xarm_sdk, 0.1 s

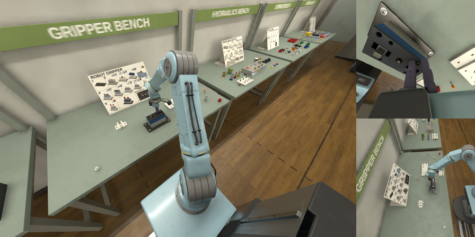R 567 -128 96, 0 0 -100, 81 -58 0, 12. Base. Camera 3 135 664, 54 -42 -73, -62 -78 0
arm.set_servo_cartesian([567.2, -128.5, 96.4, -180.0, -0.1, 54.4])
arm.set_gripper_position(141)
base.move(0.0, 0.0, 0.0)

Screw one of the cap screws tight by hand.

arm.set_servo_cartesian([566.9, -128.2, 96.3, -179.9, -0.2, 54.5])
arm.set_gripper_position(135)
